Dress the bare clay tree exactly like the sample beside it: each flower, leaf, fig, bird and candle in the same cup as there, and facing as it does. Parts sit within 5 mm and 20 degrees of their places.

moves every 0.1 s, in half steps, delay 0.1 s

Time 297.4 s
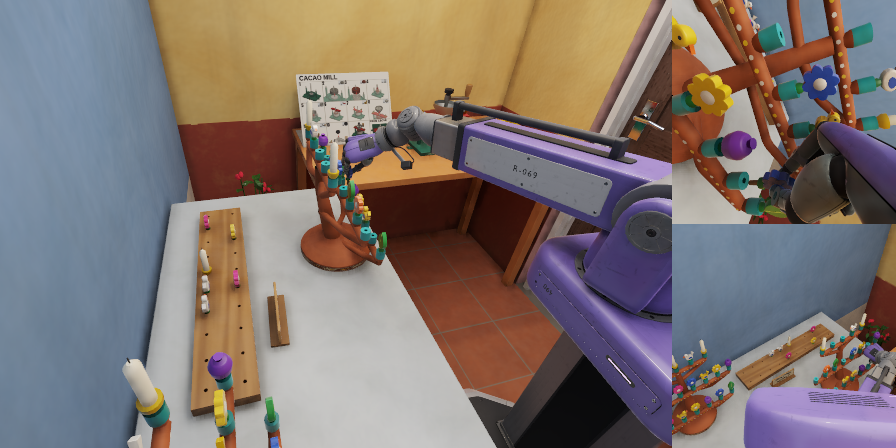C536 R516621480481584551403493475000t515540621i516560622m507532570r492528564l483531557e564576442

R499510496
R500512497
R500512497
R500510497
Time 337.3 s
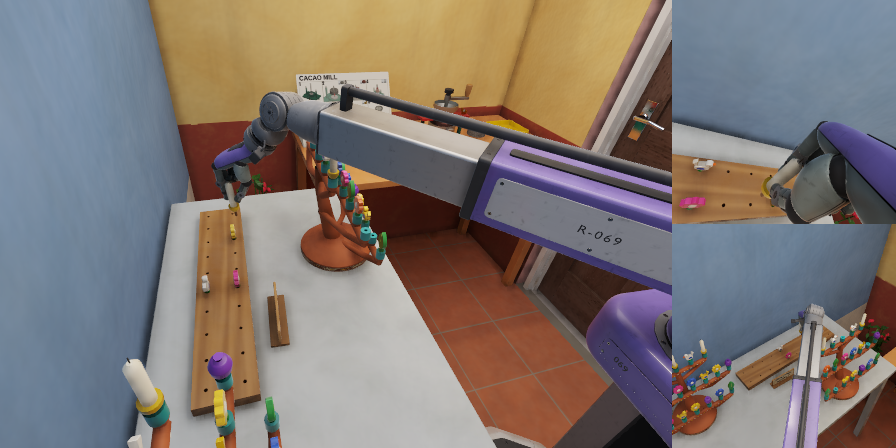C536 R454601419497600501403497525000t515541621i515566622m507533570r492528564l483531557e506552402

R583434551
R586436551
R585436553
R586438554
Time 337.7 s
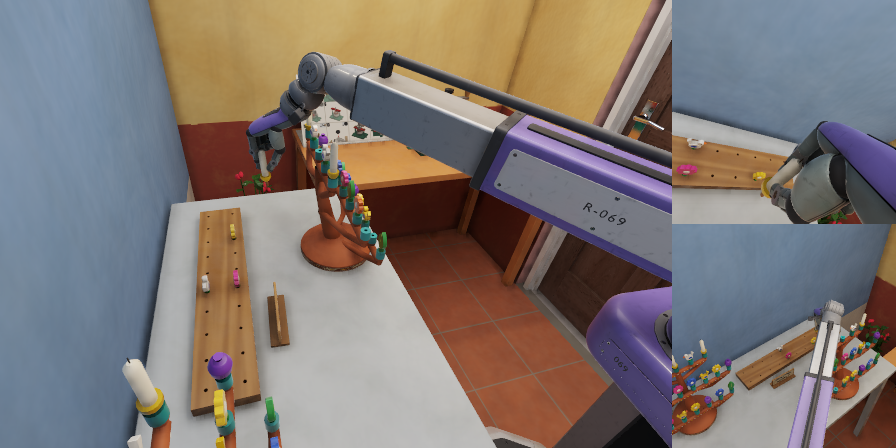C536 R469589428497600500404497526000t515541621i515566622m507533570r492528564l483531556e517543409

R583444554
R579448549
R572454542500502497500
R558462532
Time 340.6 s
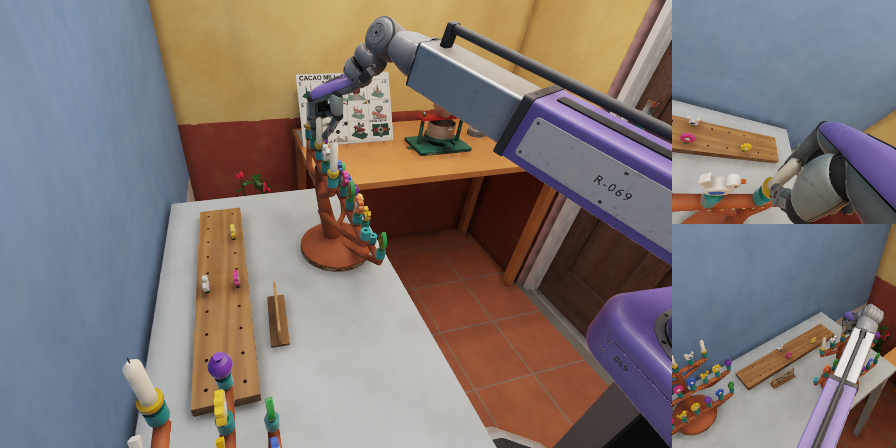C536 R496579444495600495404496527000t515541621i515566622m507533570r492528564l483531556e542535423

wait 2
Rt502512495
Rt501506498i501494499r500500499
R500500497t500499500i500501500r500500501l500500501
Rr499500500l499500500
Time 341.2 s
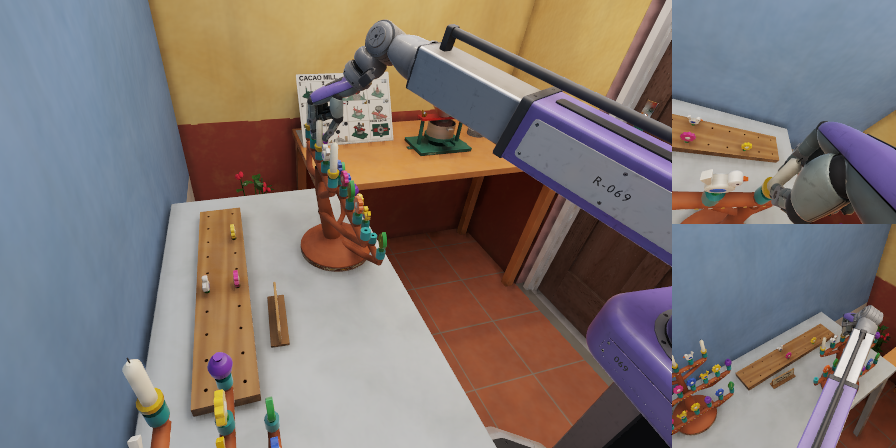C536 R496580444495600495404496527000t515541621i515566622m507533570r493528564l483531557e542536424

Rt500499500r500500499l501500500
R500500500i500501500r500500499l501500500
R500498500t500499500
R502484499t500494500i500506500m500500502r500500501l500500502
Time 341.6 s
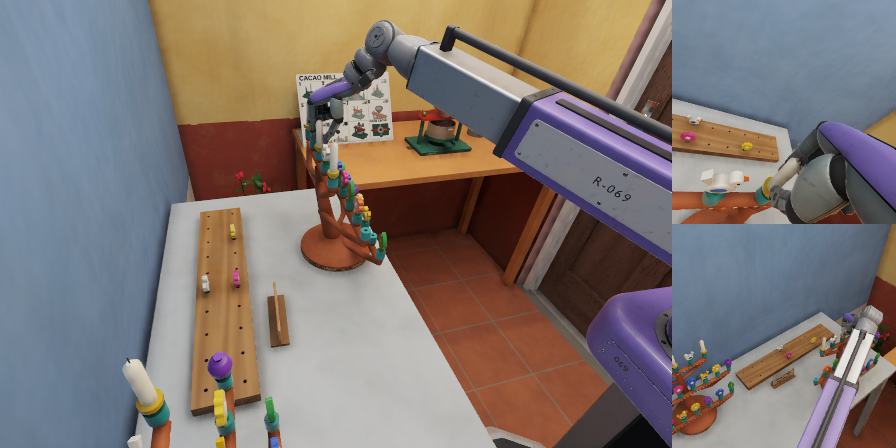C536 R496580444495600495404496527000t515539622i515568623m507533570r493528564l483531556e542536423

R500468497t500489500i500507500m500500506r500500505
R497454500t500487500m500500509r499502509l499500508
R493448497m500502507l499501510
R488456487m500501505r499502507l499501509
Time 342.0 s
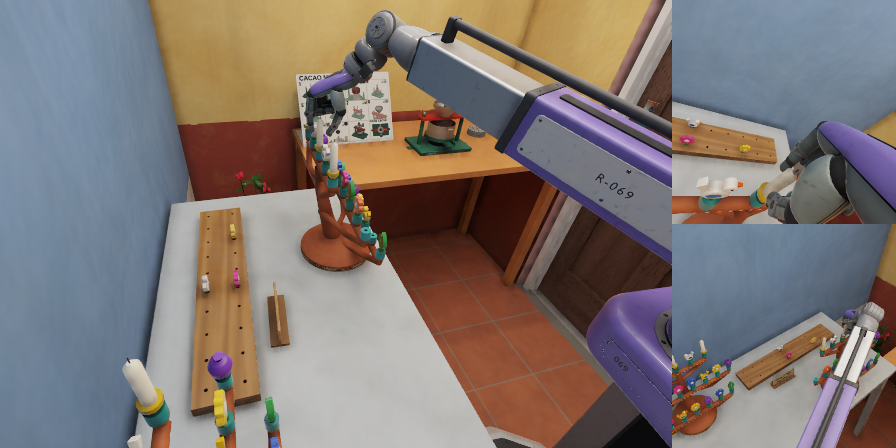C536 R496575444495600495404496527009t515530622i516574623m507533576r492529570l483531560e542531424

R480474472504498499500i499499500m500501503r500501503l500501502
R462504461510496497500m500501503r500501503l500501502
R444526456515496497500i499498500m500501503l500501502
R426548462521494495500i500497500m499501503l500500504
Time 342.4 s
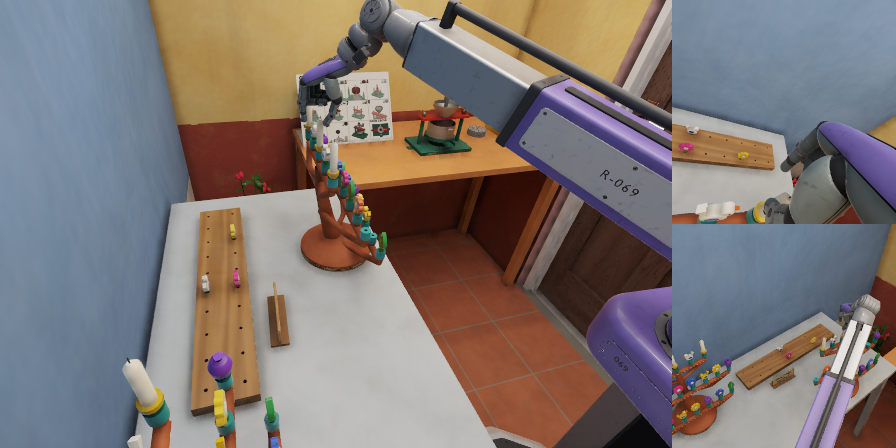C536 R491570440495600498403496526014t515525622i515575623m507534581r492531576l482532567e538527419

R417562473527492493500i500497500m499501503
R415572477530492493500i500497500m500501503l500500501
R416578476531492495500m500501503l500500501
R415580475529492496500m500501502
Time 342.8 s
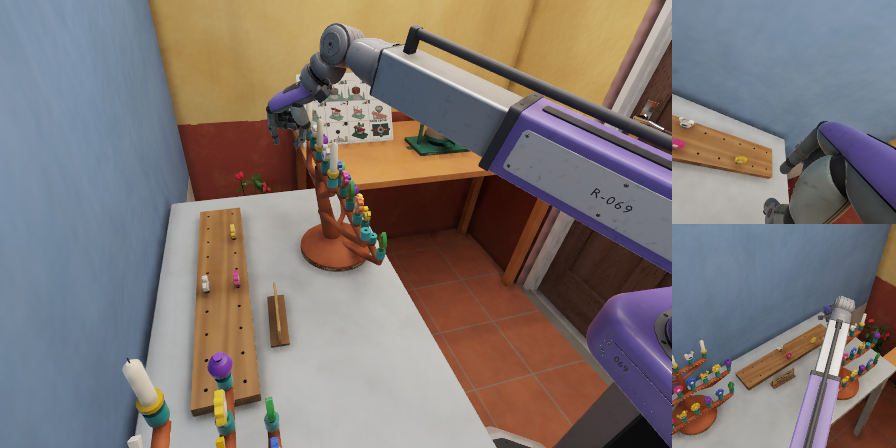C536 R475582434500599515402497520014t515525622i515571623m506535585r492531578l482532570e522537409

R411580475529492496500
R413582481530492498500
R419586489529492499500
R430592501524492500500
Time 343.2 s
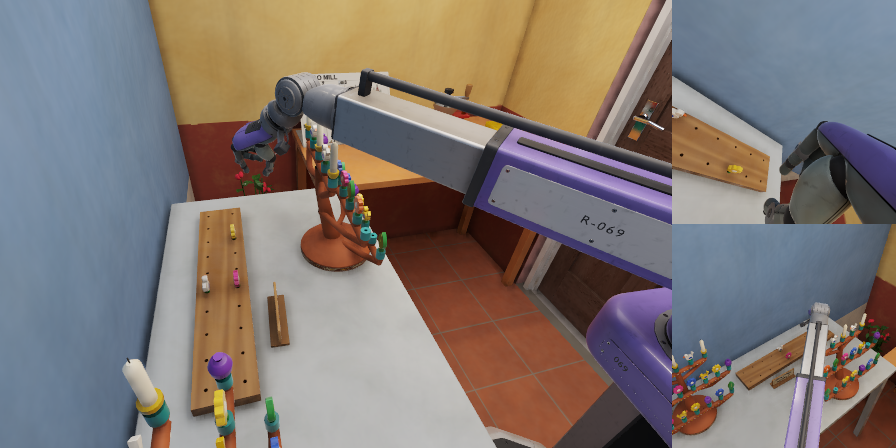C536 R457599431502594535401497514014t515525622i515570623m506536587r492532578l482532570e505553399

R439594514522494499500
R448598527519496499500
R456598534514496500500
R462596540512496499500
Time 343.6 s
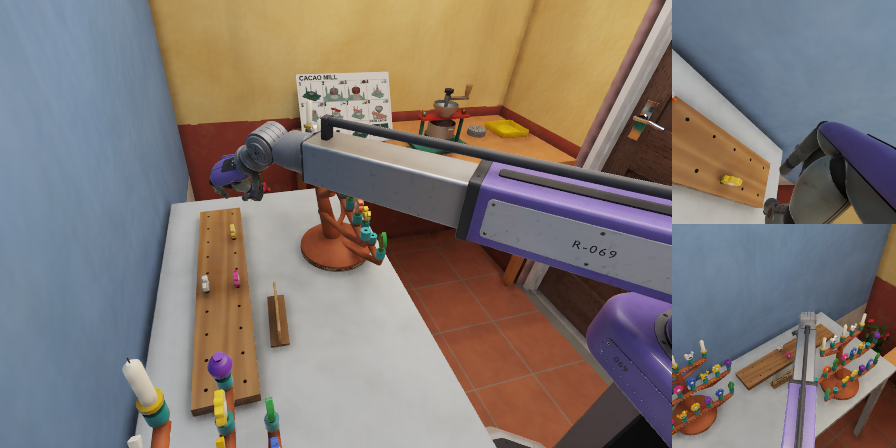C536 R443618434502587549401497510014t515525622i515570623m506536587r492532578l482532570e492572397

R467588543510498500500
R476574539
R486558532
R495542523
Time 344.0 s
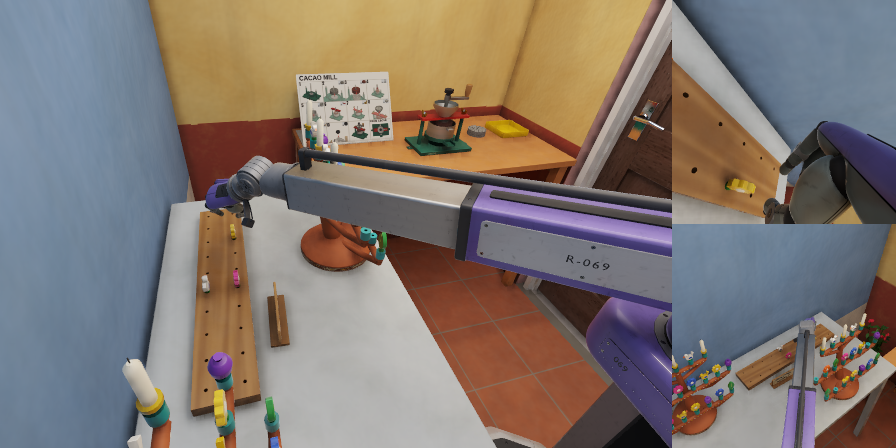C536 R436636442502584554400497508014t515525622i515570623m506536587r492532578l482532571e485589403

R500530514
R502514506
hold
hold
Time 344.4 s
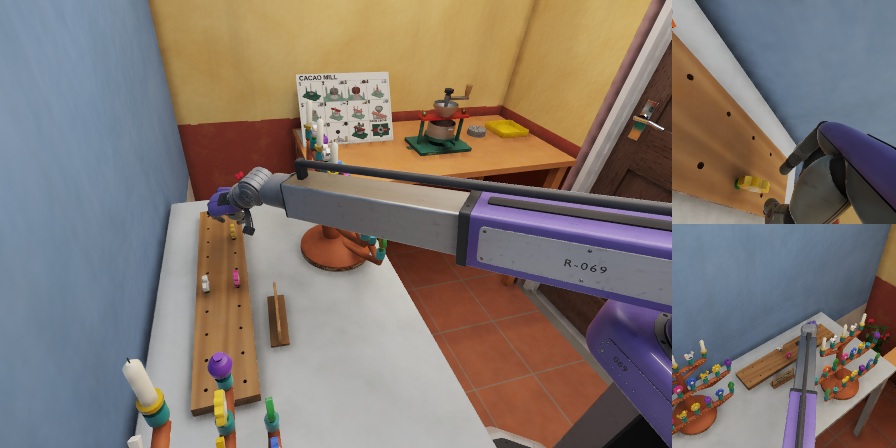C536 R435643446502584554400497508014t515525622i515570623m506536587r492532578l482532571e484595406

hold
hold
hold
R503496500
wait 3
R504512499t500502500
R504528499t500504500i500498500
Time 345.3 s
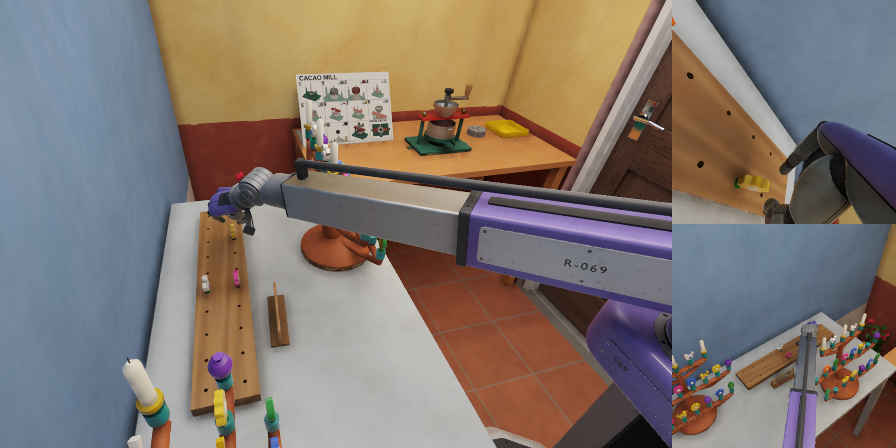C536 R436644446502584554400497508013t515525622i515570623m506536587r492532578l482532571e484596407

R506534501
R504530499t500504500
R504522499t500503500i500498500
R502516499t500503500i500498500
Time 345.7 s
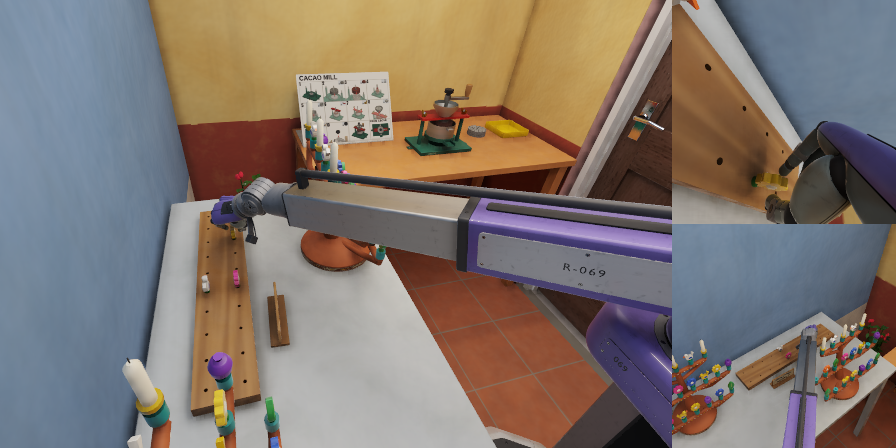C536 R436651446502584555400497508007t515530622i515568623m506536587r492532578l482532571e484602407

R502508499t500503500i500498500
Rt500503500i500497500
Rt500503501
Rt500503501i501497500
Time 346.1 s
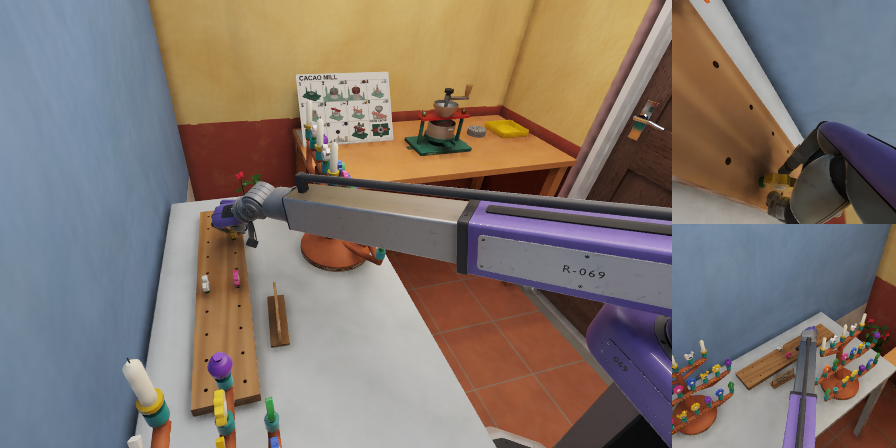C536 R436652446502584555400497508003t515533622i515566623m506536587r492532578l482532571e484603407

Rt500504500i501496499
Rt500505499i501495499
Rt500505500i500499500
Ri499503501
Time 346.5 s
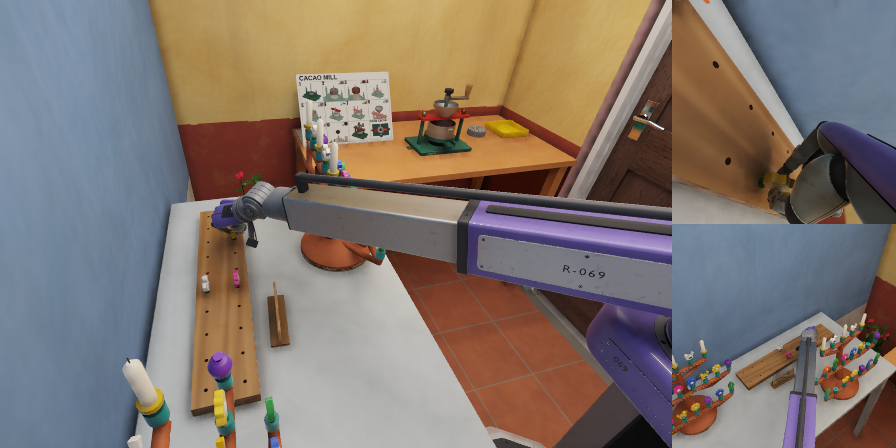C536 R436652446502584554400497508000t515538622i516562622m506536587r492532578l482532571e484603407

Rt500502499m500500499
Rt501511496i501492499m500499496r500499496l501500497
Rt501517493i502485496m500498496l502499496
Rm500498496r500499496
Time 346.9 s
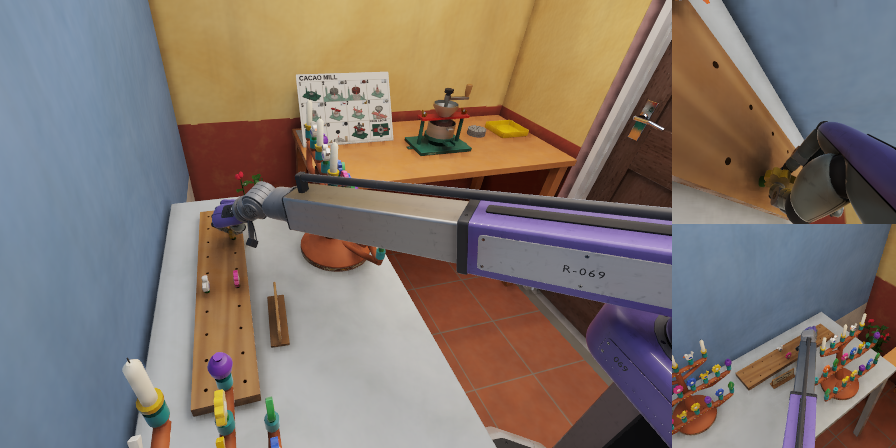C536 R436652446502584554400497508000t516541621i516562622m506536585r492531576l482532569e484603407

Rt501515494m500498496r500499496l502499496
R502492499m500498496r500499496l501499496
R500484497i502487497m500498496r500499496l501499496
R502474499t501515494m501498496r500499496l501500496
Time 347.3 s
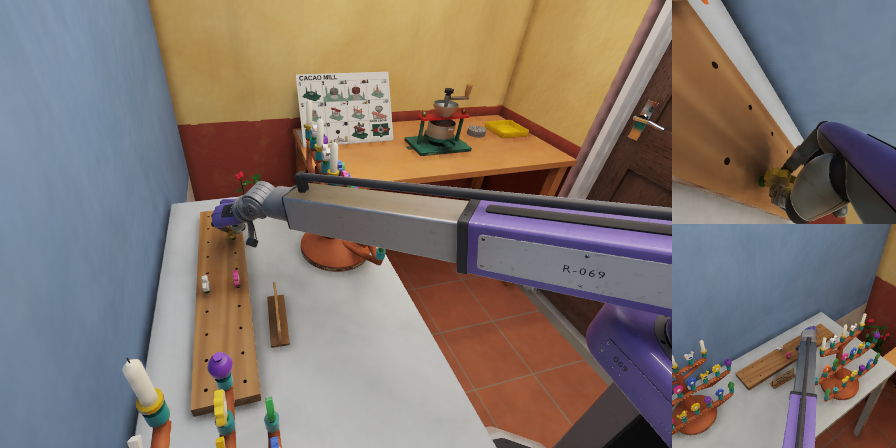C536 R436651446502584554400497508000t516541622i516561622m506535583r492530572l483530563e484603407

R503466500m501498496r500499496l501500497
R503456498m500499496r500499496l501500497
R502446486t501516493m500499496r500499496
R504434475500498500500
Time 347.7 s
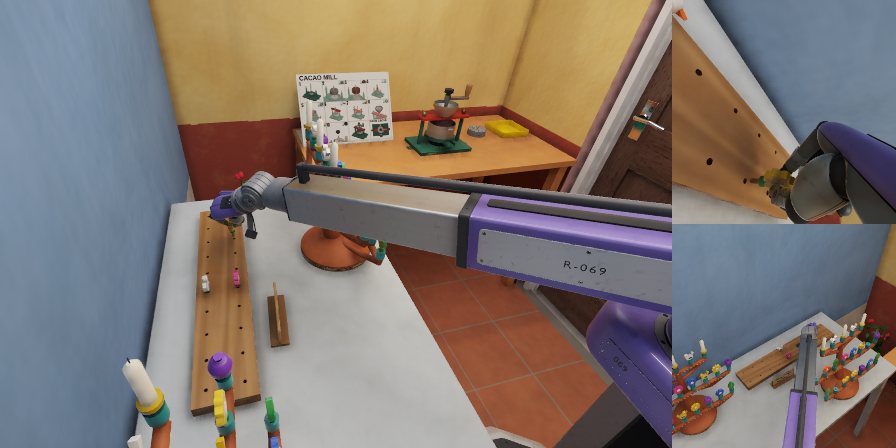C536 R436644445502584554400497508000t516541622i516560622m506535581r492529568l484530559e485597406

R507420465m500499496r500500497l500501499
R510402463500496500500
R516392464500496500500m500499496r499500497l500501499
R525390473500494500500t502516493m501499496
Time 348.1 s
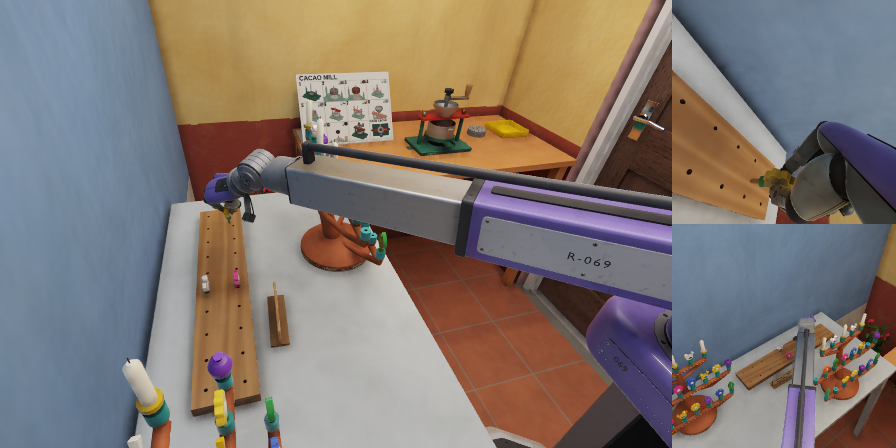C536 R438627439500584554400497506000t515541622i516560622m506534577r492528565l483531557e487583401

R533392484501494502500
R542396497500494503500m500499496r500501498
R551396510498494501500i502488497m500499496
R558402522500494500500
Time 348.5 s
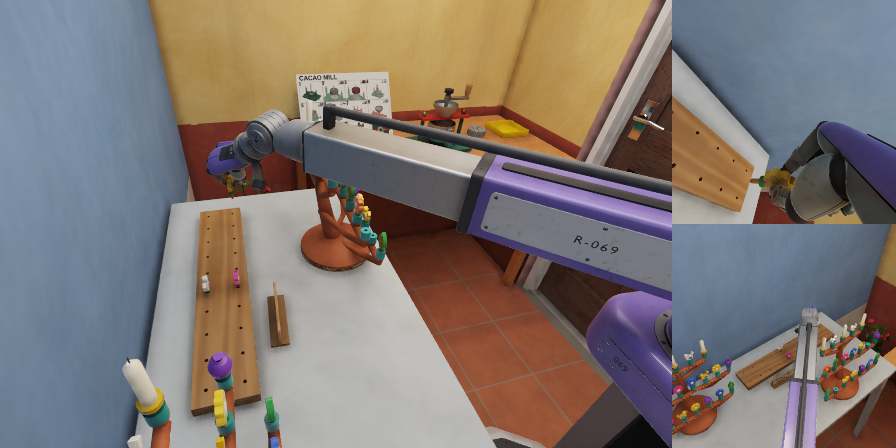C536 R444605436497584554400496501000t516541622i516561622m507533573r492529564l483531556e494565398

R563410533500494500500
R566418541500492500500
R572426552500492500500
R575430557500492500500
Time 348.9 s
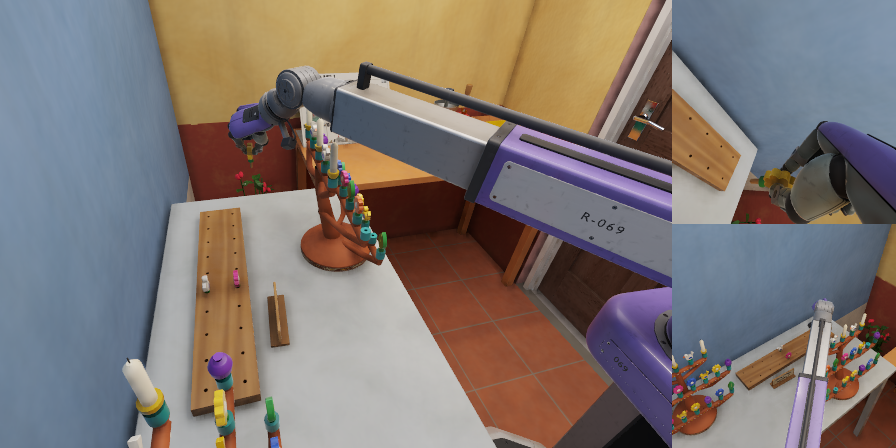C536 R457587443494584554400495496000t516541622i516561622m507533571r492529564l483531556e507549404

R577432556500492500500
R577430553500492500500
R576428551500492500500
R575432552498492501500
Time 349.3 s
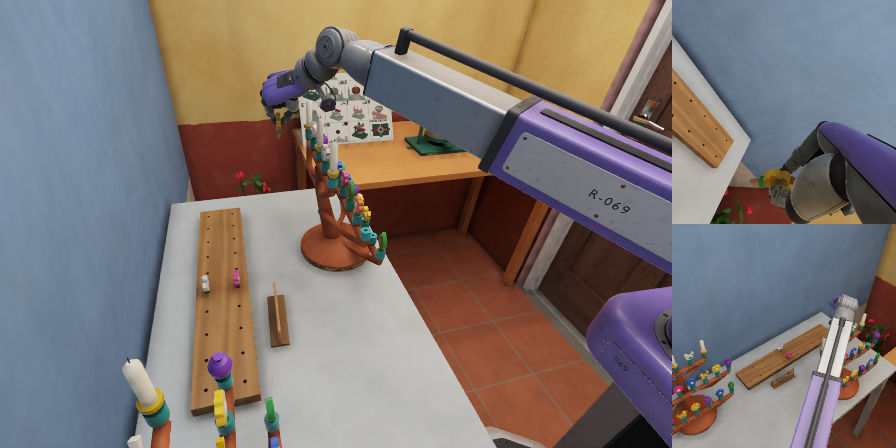C536 R473573454490584554401495490000t516541622i516561622m507533571r492529564l483531556e522537415

R578440554500490503500
R577460553501490502500
R568482547500490500500
R556514541500492500500
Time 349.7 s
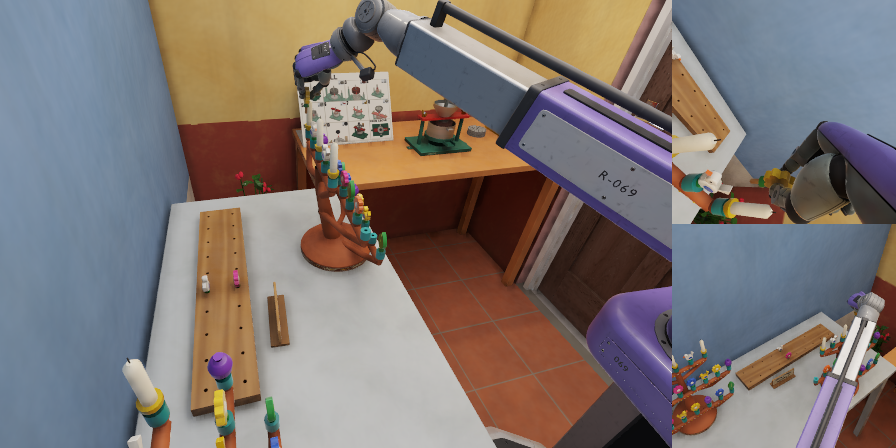C536 R489563465485584553402494483000t516541622i516561622m507533571r492529564l483531556e537527426

R552546542500492500500
R546572541500494500500
R541588544500494500500
R528592542500494500500
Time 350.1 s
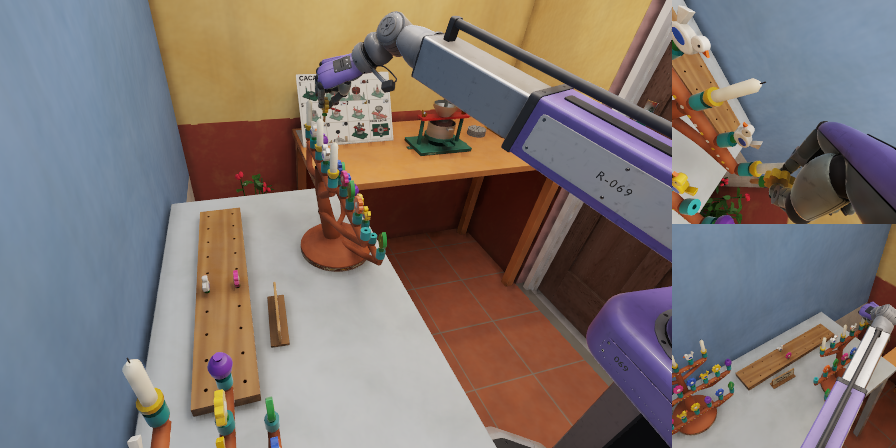C536 R499574474482584552403493477000t516541622i516561622m507533571r492529564l483531556e547534436

R512588538
R503576532
R497562524500500500500
R496548515
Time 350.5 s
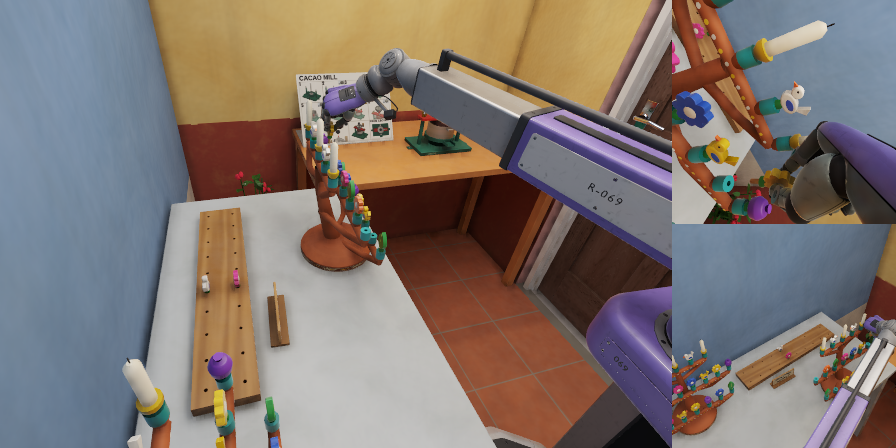C536 R501591482481584551403493475000t516541622i516561622m507533571r492529564l483531556e550550444

R496534508t503517493m500500499
R498520501
hold
hold
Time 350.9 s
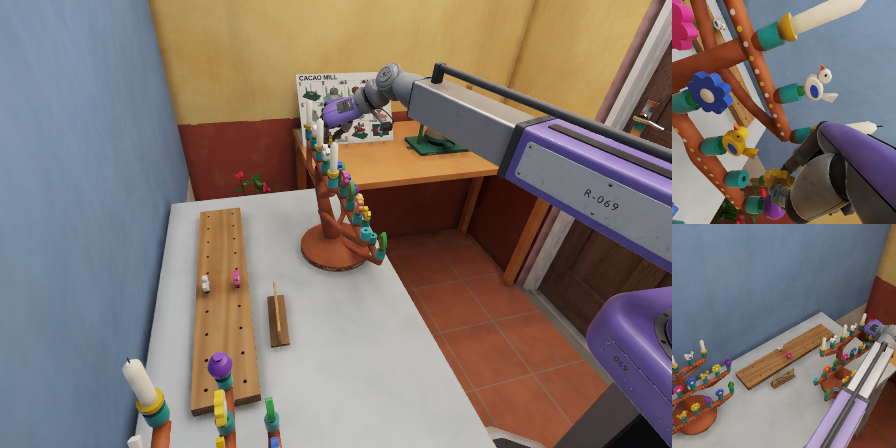C536 R500598484481584551403493475000t516541622i516561622m507533570r492529564l483531556e550557447

R502498499
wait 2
R501502494
R501506492
R501510492
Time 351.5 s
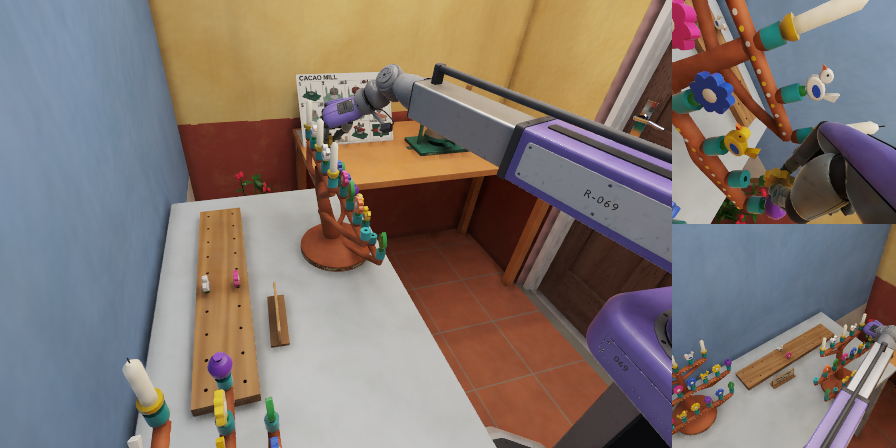C536 R501599483481584551403493475000t516541622i516561622m507533570r492529564l483531556e550557446

R501510494
R500510497
R500510497
R500510497
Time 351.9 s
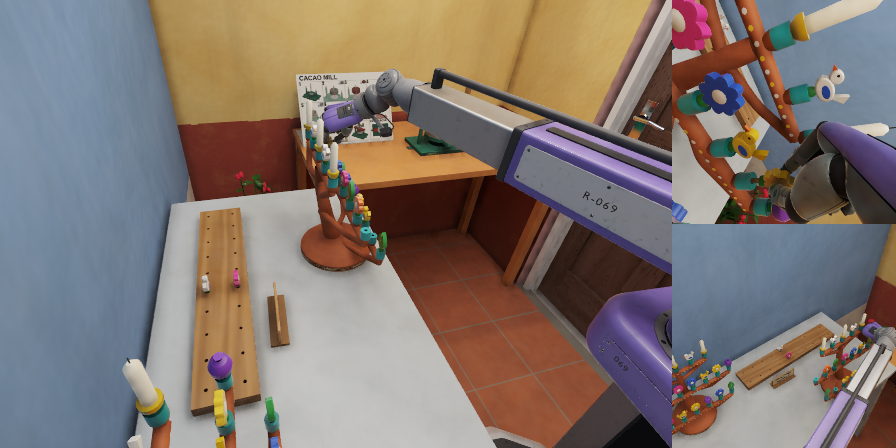C536 R501602483481584551403493475000t516541622i516561622m507533570r492529564l483531556e550560446

R500510497
R502510499
R503508498
hold
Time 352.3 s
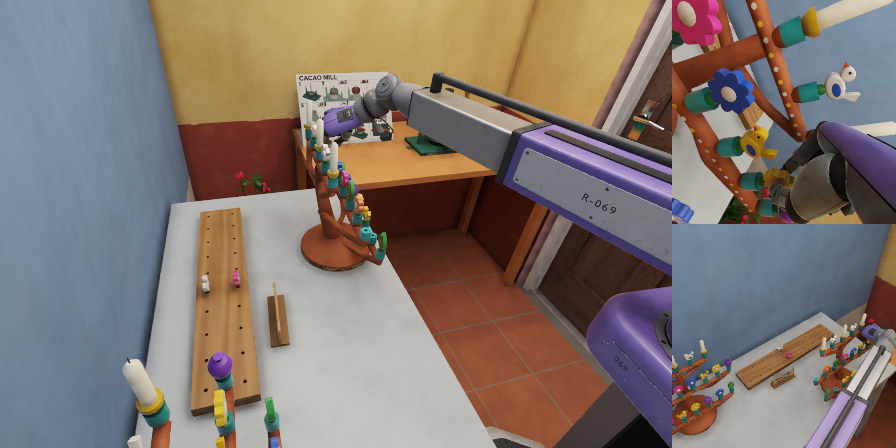C536 R501604483481584551403493475000t516541622i516561622m507533570r492529564l483531556e550561446

R500500497
hold
hold
hold
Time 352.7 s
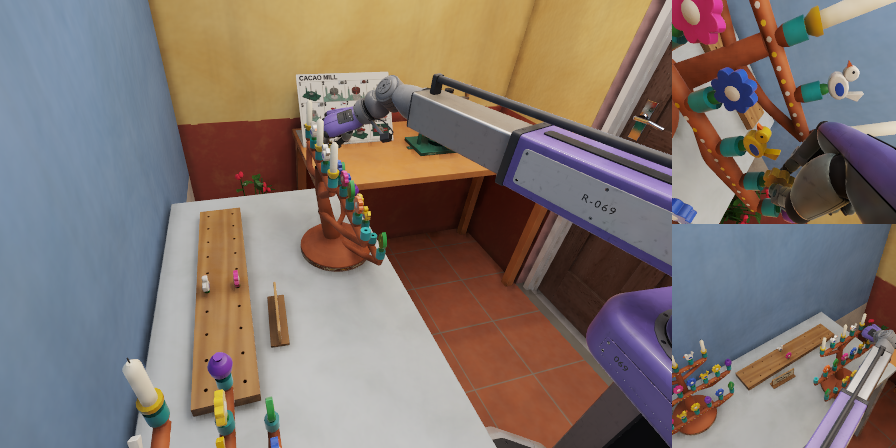C536 R501604483481584551403493475000t516541622i516561622m507533570r492529564l483531556e550562446

hold
hold
R500498497
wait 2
R499500496t502512495i501492498r500500499
Rt500504499i500498500r500500499
R500500497t500499500i500501500r499500500
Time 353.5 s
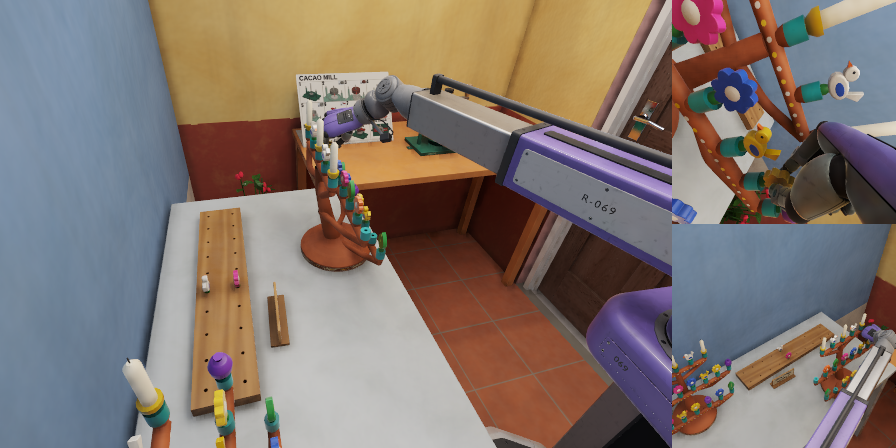C536 R501605483481584551403493475000t516541622i516561622m507533570r492529564l483531556e550562445

Rr499500500
Rt500499500r500500499
R499498498i500501500r500500499
R496492498t501497500i500503501
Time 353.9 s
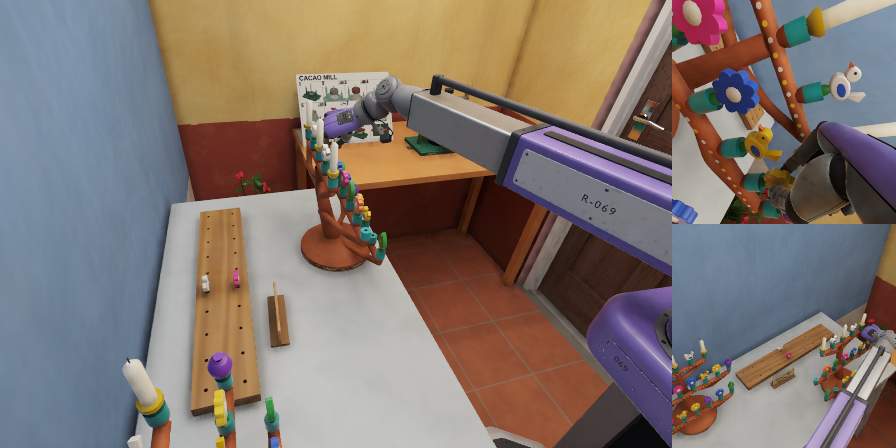C536 R501605483481584551403493475000t516539622i516562622m507533570r492529564l483531556e550562445

R495482496t500490500i499507501m500500503r500500503l500500502
R494470495t500487499i499509500m500499507r500501507l500500508
R498462494m500501507r500501505l500499508
R513454491i500503500m500501508r500500506l500501506
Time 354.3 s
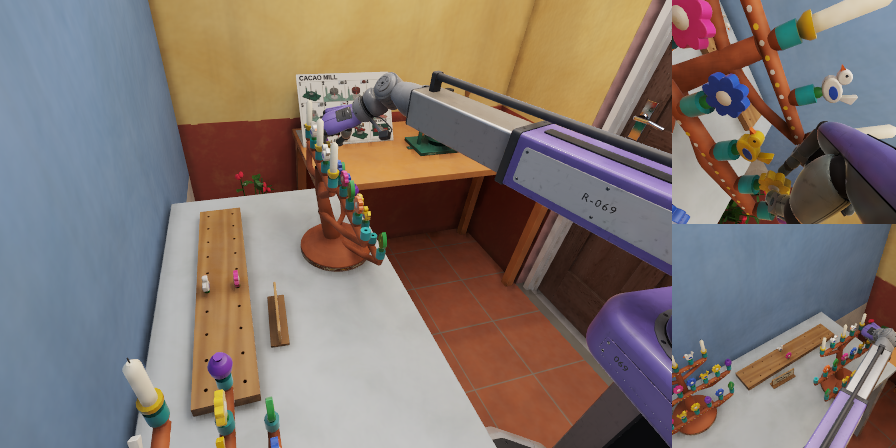C536 R500602482481584551403493475005t516531622i515569623m507532573r492529567l483531559e549560445

R532450482t499498500i500499500m499504510r499500505l500501503
R542436470497498500500r499500505l500501502
R541428461493498497500l500501502
R520424456490500497500m500501502r500502503l500501505
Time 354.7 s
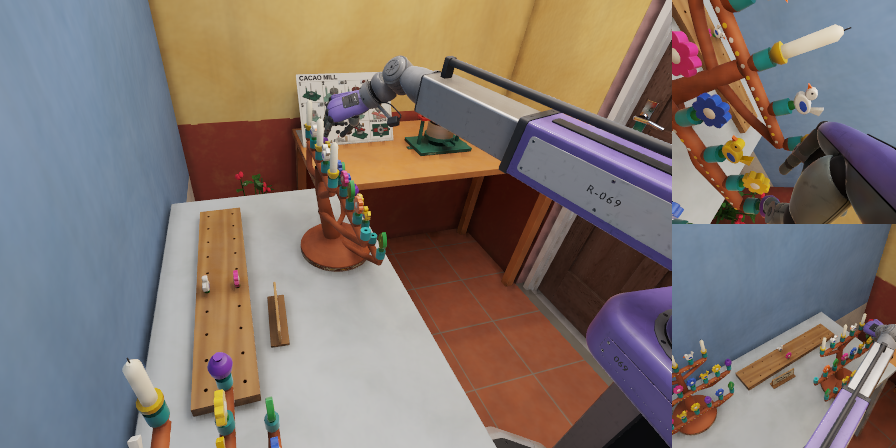C536 R505591479481584551403493475013t515525622i515571623m506535585r491529575l482531565e553551442

R492426454490500497500l500501505
R459428446489498495500
R431432439488498497500
R415450436488498497500
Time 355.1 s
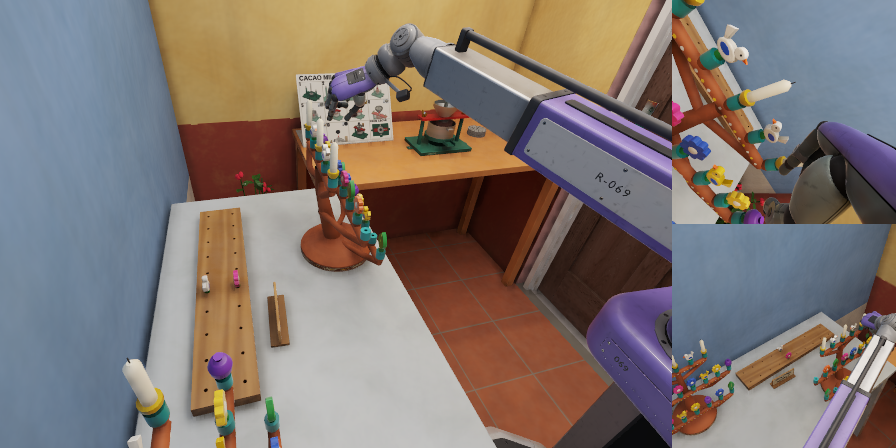C536 R504577469482588545403494475013t515525622i515570623m506536587r491531578l482532570e552537436

R407472436488500497500
R408500430487498495500
R411518424487498495500
R420534422485498496500
